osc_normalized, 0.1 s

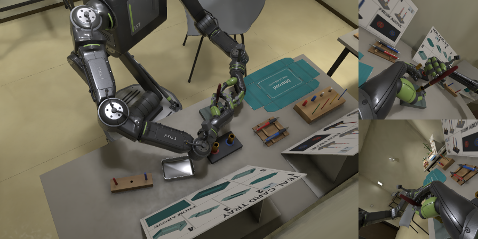R 487 -56 873, -70 72 0, 72 70 1, 9, tips 15 34 125, 24 58 126, 7 58 126, -10 43 56, -22 42 51. L 492 -15 818, -23 -95 -20, -97 23 3, 34, tips 15 -22 124, 23 -71 126, 6 -71 125, -10 -40 66, -22 -39 59. Base. Camera 714 -633 1640, -31 45 -84, 80 60 3

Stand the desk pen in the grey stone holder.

[0.000, 0.000, 0.000, 0.000, 0.000, 0.000, 1.00, 0.000, 0.000, 0.000, 0.000, 0.000, 0.000, 0.000, 0.000, 0.000, 0.000, 0.000, 0.000, 0.000, 0.000, 0.000, -0.012, 0.020, 0.003, 0.038, -0.011, 0.080, 0.29, 0.000, 0.000, 0.000, 0.000, 0.000, 0.000, 0.000, 0.000, 0.000, 0.000, 0.000, 0.000, 0.000, 0.000, 0.000, 0.000, 0.000, 0.000]
